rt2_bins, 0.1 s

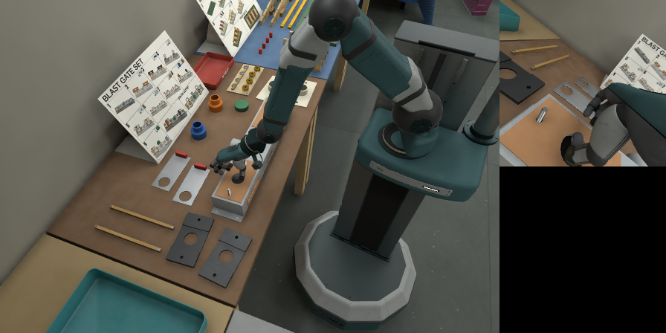R 289 -442 898, 17 -2 -99, 23 -97 5, 19, tips 17 23 107, 17 71 108, 6 44 74. Base. Camera 832 2 1801, -53 -35 -78, -51 86 -4

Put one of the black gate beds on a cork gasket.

0 136 137 139 128 128 134 199 129 127 128 128 129 128 128 128 128 128 128 128
